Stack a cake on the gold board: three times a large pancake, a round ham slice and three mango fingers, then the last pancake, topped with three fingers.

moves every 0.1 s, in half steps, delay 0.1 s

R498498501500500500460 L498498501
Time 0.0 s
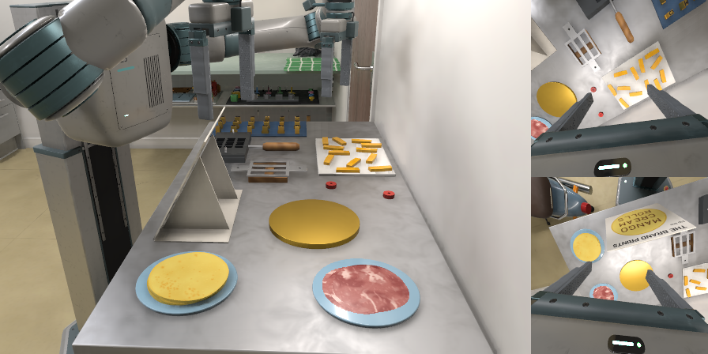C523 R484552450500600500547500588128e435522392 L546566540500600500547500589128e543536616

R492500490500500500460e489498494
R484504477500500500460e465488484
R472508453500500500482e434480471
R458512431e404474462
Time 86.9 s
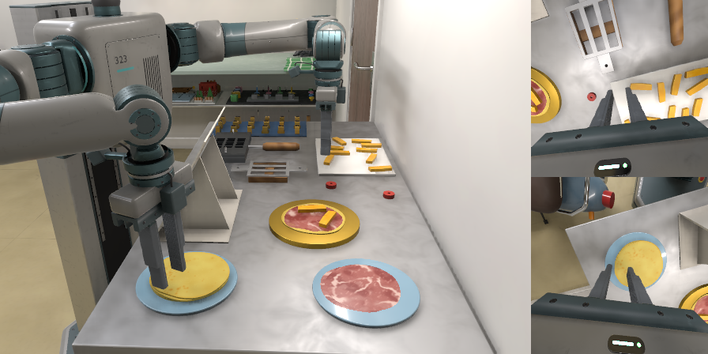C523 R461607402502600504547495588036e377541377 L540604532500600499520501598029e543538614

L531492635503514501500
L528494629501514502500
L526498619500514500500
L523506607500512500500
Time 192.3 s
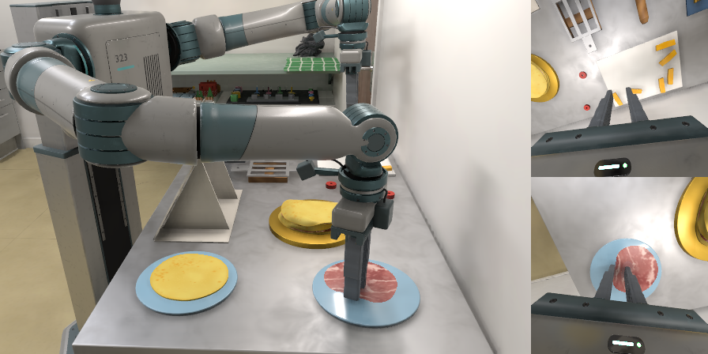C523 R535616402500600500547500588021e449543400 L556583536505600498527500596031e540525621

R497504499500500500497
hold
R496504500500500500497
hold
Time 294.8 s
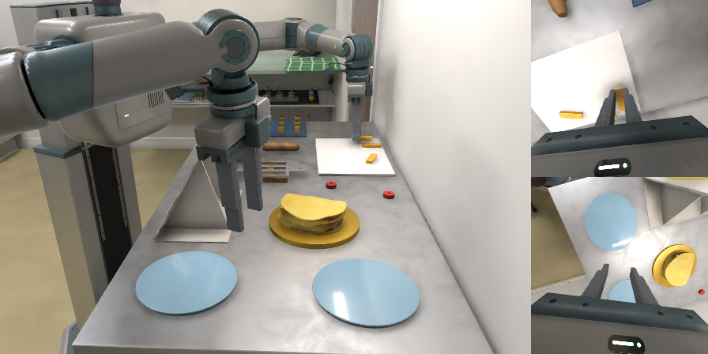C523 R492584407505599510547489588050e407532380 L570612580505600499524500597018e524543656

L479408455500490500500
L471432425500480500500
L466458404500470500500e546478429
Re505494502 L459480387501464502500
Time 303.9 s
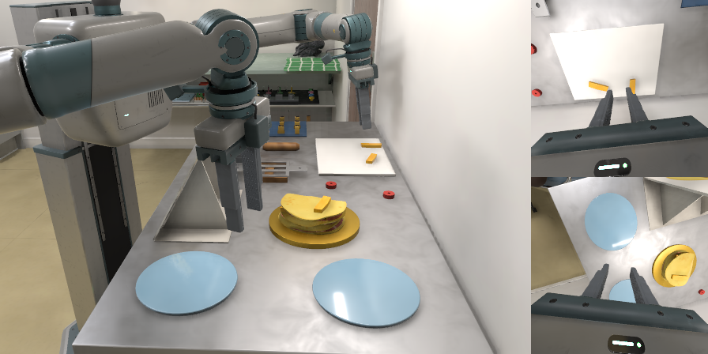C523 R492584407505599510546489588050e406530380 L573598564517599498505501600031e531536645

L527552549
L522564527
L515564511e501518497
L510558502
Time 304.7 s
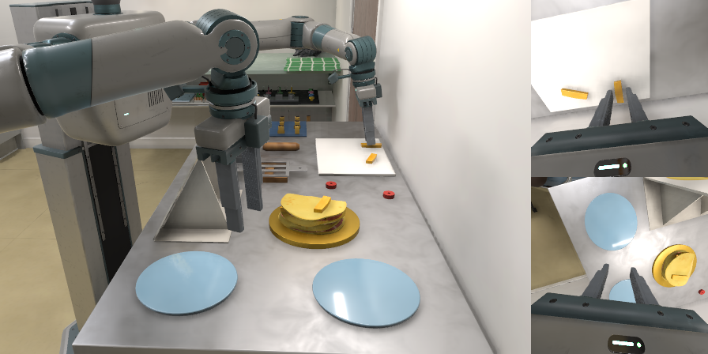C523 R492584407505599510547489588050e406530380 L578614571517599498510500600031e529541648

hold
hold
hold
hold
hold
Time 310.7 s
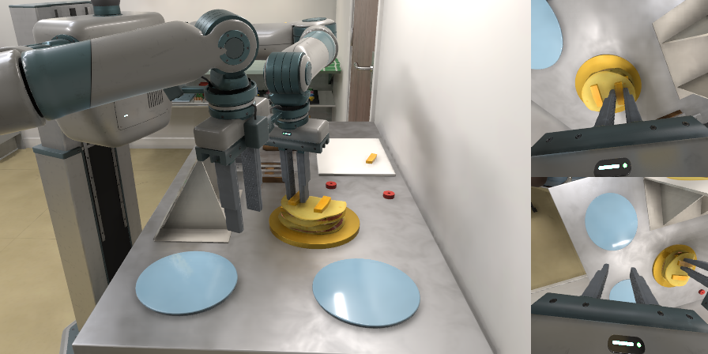C523 R492584407505599510546489588050e407530380 L516604462508598515412500547018e530534535

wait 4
L500498504
hold
hold
hold
L500498504500500500515
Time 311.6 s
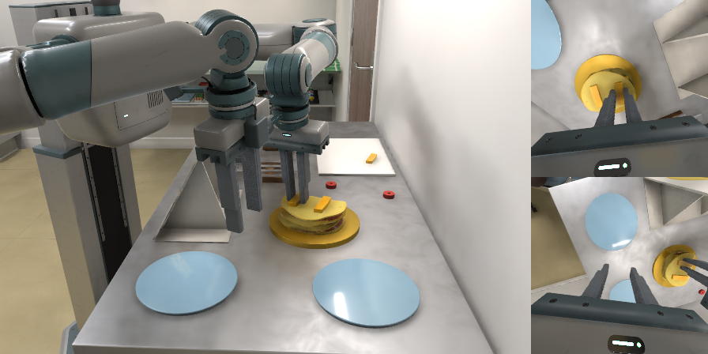C523 R492584407505599510547489588050e407530380 L516604462508599515412500547018e530534535

L500498504500500500512
hold
L499498503
hold
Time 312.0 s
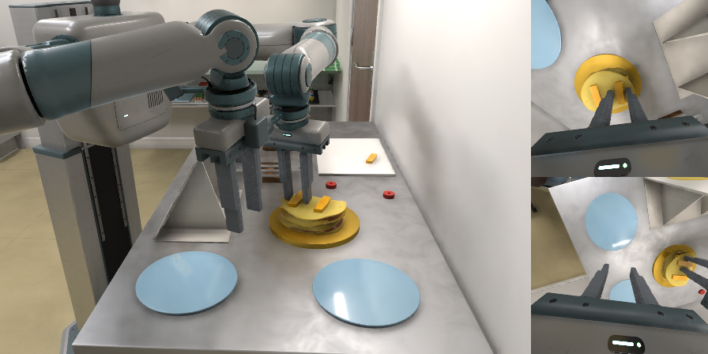C523 R492584407505599510546489588050e407530380 L516604462508598515412500547030e530534535

hold
L498494501
L498486501
L497476499
L497466497
L497462497
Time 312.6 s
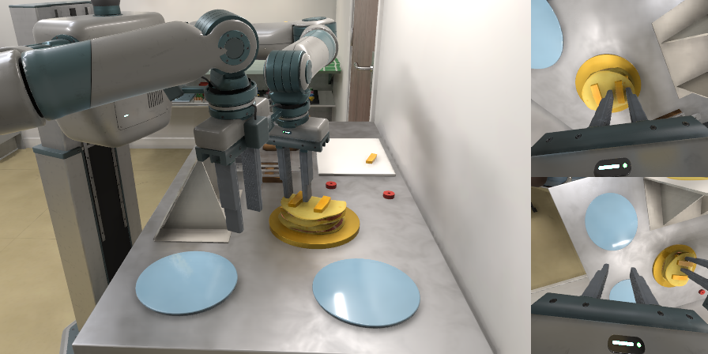C523 R492584407505599510546489588050e407530380 L516602462508598515412500547030e530533535

L497464497
L497472499
hold
hold
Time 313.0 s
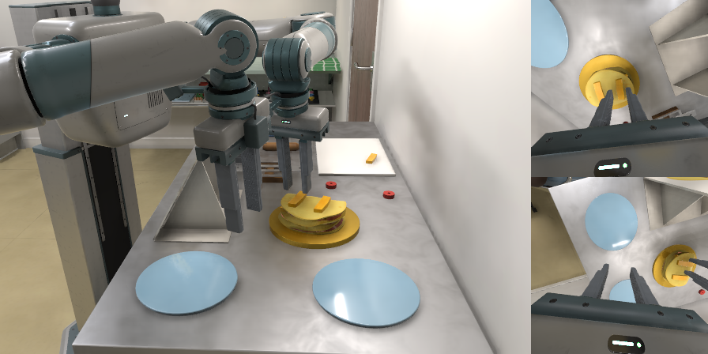C523 R492584407505599510547489588050e407530380 L516597461508598515412500547030e529530534

hold
hold
L506496515500506500540
L514496529500512500540
L527496549499522498531
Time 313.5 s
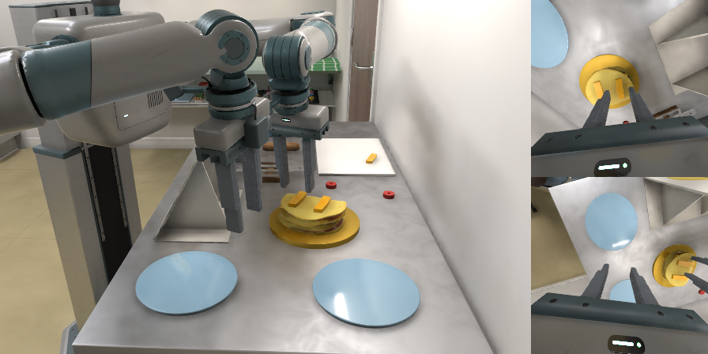C523 R492584407505599510546489588050e407530380 L516597462509598515412500548059e529530534

L539498566501532497500
L547498580501540497500
L553498590501546497500
L557498595501548497500
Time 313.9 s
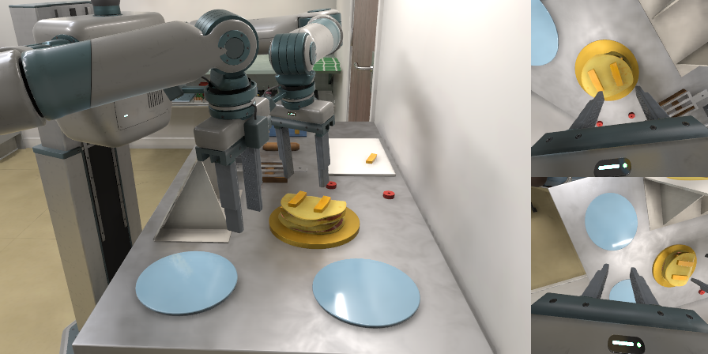C523 R492584407505599510546489588050e407530380 L522597471512598513422501562075e534529543

L559498599501550497500
L559498599503550497500
L560498601503550497500
L559500599503550497500
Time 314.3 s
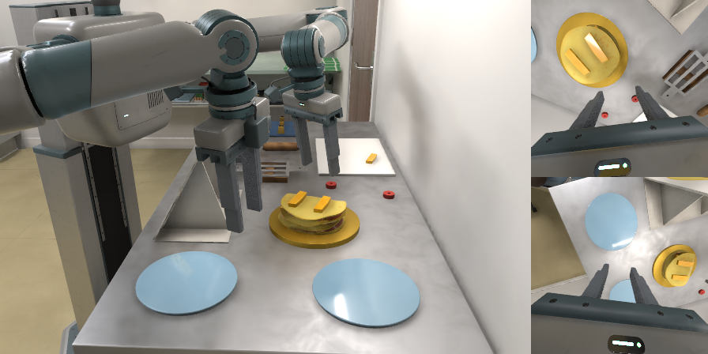C523 R492584407505599510546489588050e406530380 L532597486517598510442502581075e541529560

L559500599503550497500
L559500599501550497500
L560498601501550497500e511500624
L560498601501548497500
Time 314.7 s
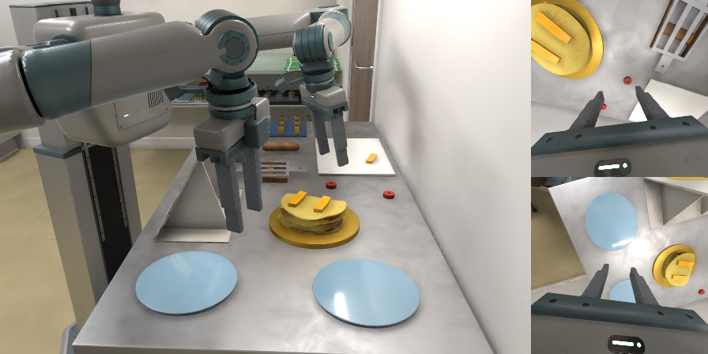C523 R492584407505599510546489588050e406530380 L542597503521598504469502595075e545530584

L560498601503550497500
L559498599503550497500
L559498599503550497500
L559498599501550497500
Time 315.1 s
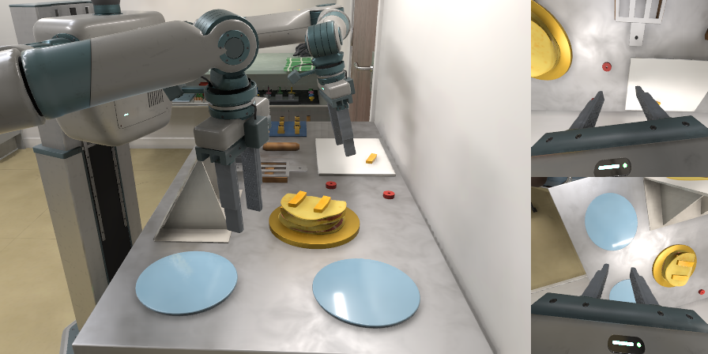C523 R492584407505599510546489588050e406530380 L551597517523597500493502600075e545530599

L559500599501550497500
L559500599501550497500
L557500595501550497500
L550500583500548496500
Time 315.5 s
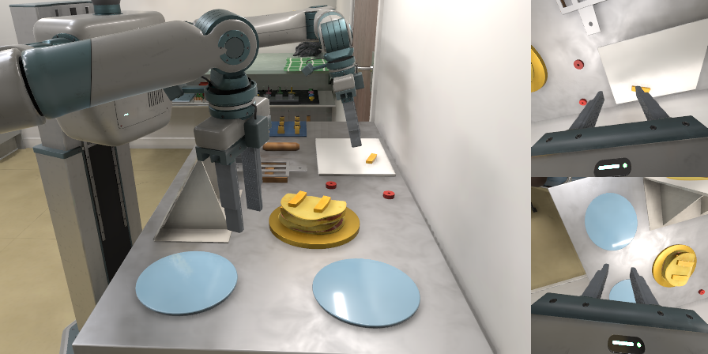C523 R492584407505599510546489588050e406530380 L560597532524597494520501598075e542532619

L542504569500546496500
L538520555501534497500
L536538545501522497500e483516537
L532554530
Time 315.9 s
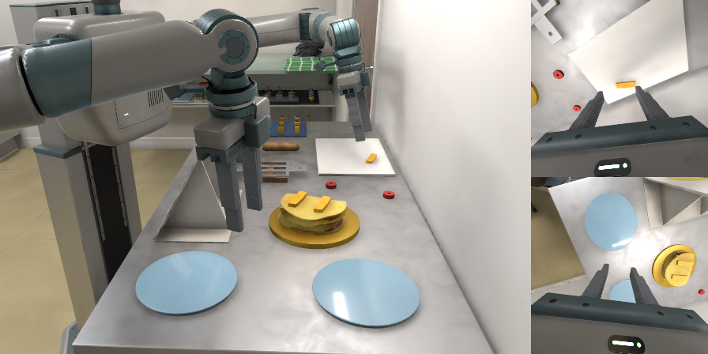C523 R492584407505599510547489588050e406530380 L567599542523597488542501591075e537534633

L526562515
L520560502
L514558498
L511546495
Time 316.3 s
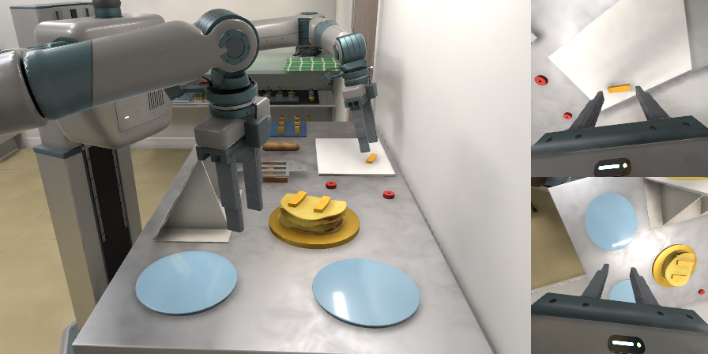C523 R492584407505599510546489588050e407531380 L572608545523597488545500589075e536538636

L507536497
L506526498
L503518497
hold
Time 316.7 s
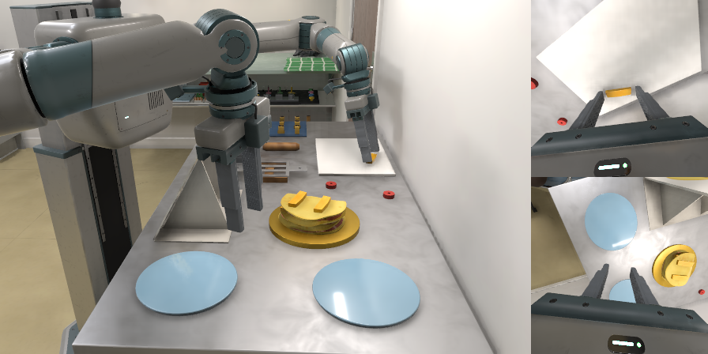C523 R492584407505599510546489588050e407531380 L573614544523597488545500590075e536541635

hold
L498500501
hold
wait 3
L497498499
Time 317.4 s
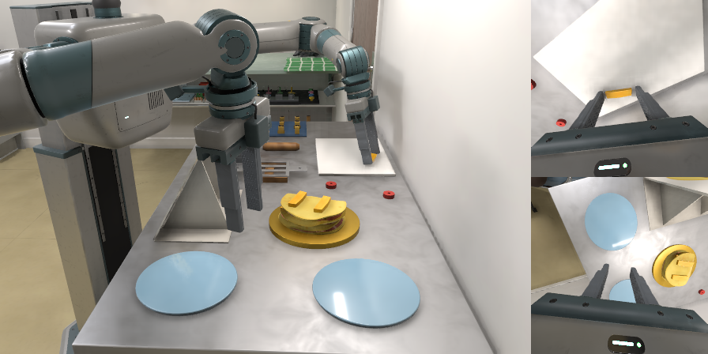C523 R492584407505599510547489588050e407531380 L574616544523596488545500590075e537541634

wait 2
L498498501500502500496
hold
L498498501500500500496
hold
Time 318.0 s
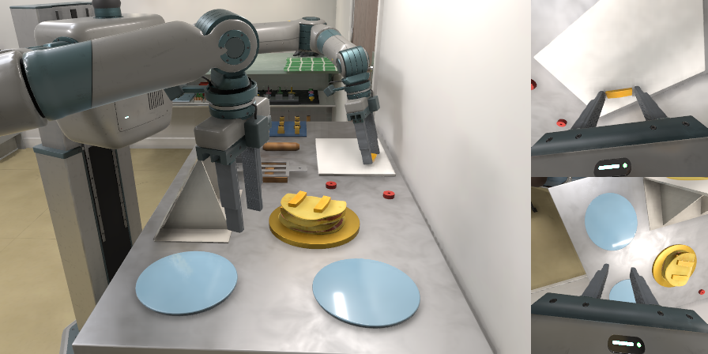C523 R492584407505599510547489588050e407531380 L574616544523596488545500589071e537541634

L498498501500500500496
hold
L498498501500500500496
hold
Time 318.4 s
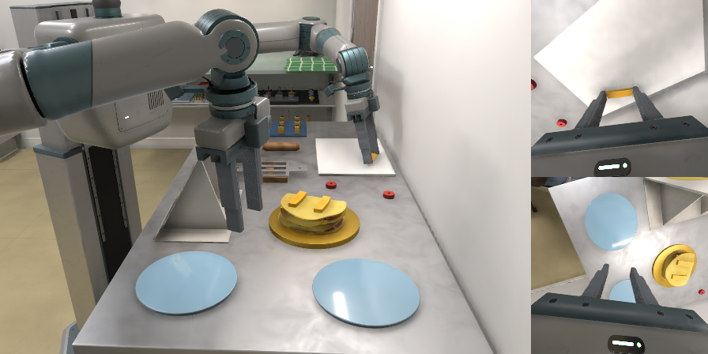C523 R492584407505599510546489588050e407531380 L574616544523597488545500589061e537541634

L498498501500500500496
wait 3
L494482502
L491464504
L486436508
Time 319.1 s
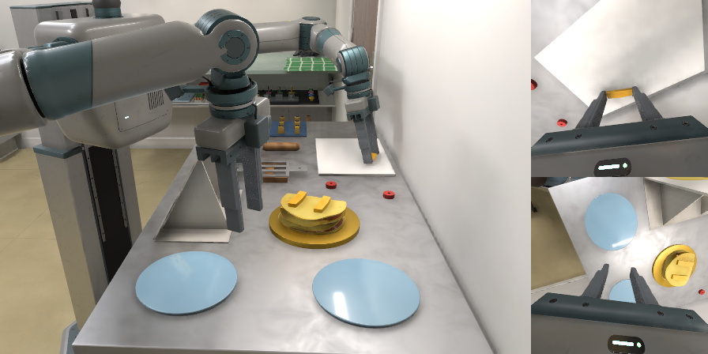C523 R492584407505599510547489588050e407531380 L573615544523597488545500589061e537541634

L479416507
L470400495
L459398476
L449420446
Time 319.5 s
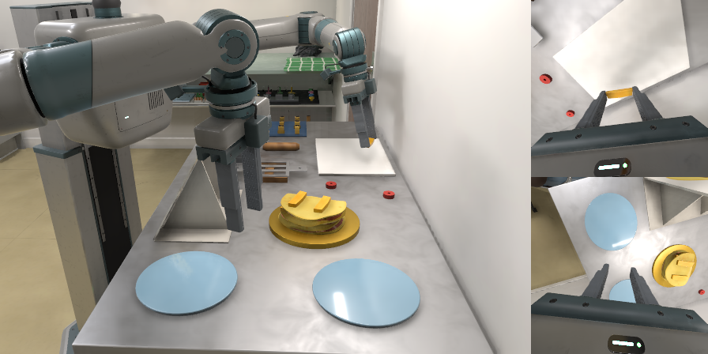C523 R492584407505599510547489588050e407531380 L569600544523596488545501589061e536535635

L442448418e528464423
L438474398
L436486388
L435492386
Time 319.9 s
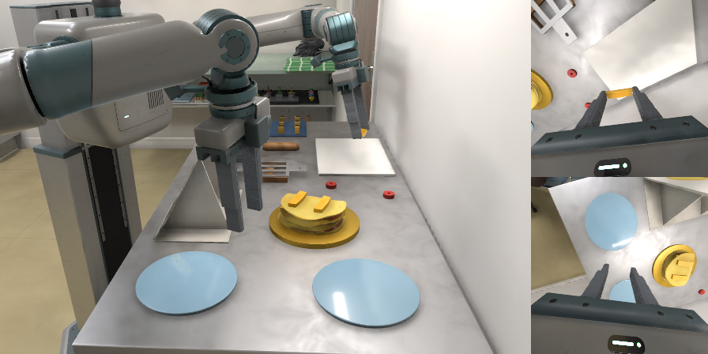C523 R492584407505599510547489588050e407531380 L562594532523597488545500589061e539531627

L434494385
L434494385
L435494386e516486372
L435494386
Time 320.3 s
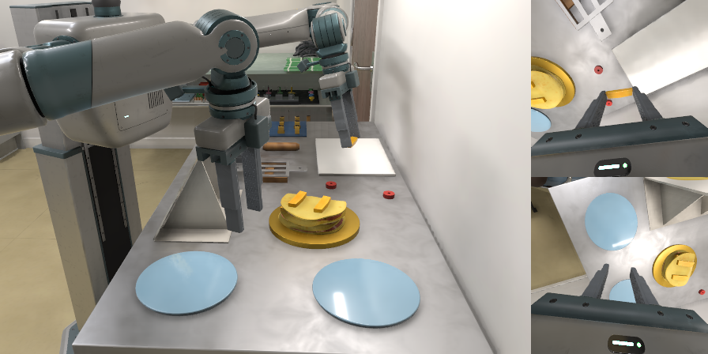C523 R492584407505599510547489588050e407531380 L552593513523597488545500589061e544529609

L435494386
L435496386
L434496385
L434496385
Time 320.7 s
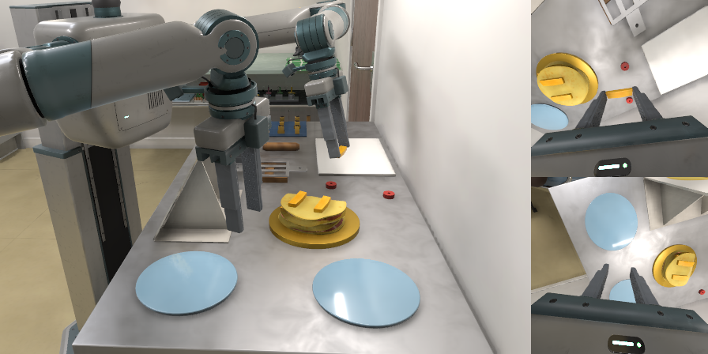C523 R492584407505599510547489588050e407531380 L542592495523597489545500589061e545527589

L436494384
L439494391499502498500
L442496398e472492386
L446498408
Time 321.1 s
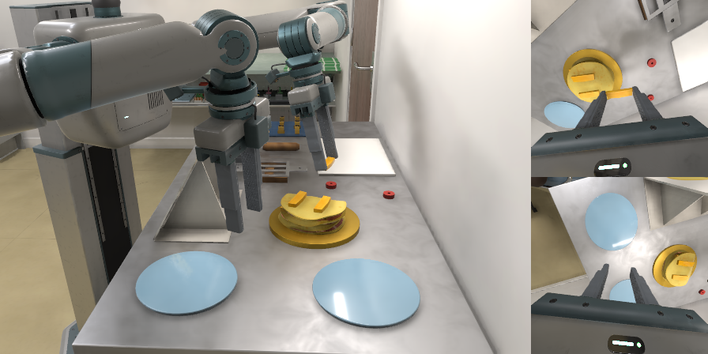C523 R492584407505599510547489588050e407531380 L532592477523597489545499589061e542526568

L450500417
L457508429
L466518440
L476532458498500501500
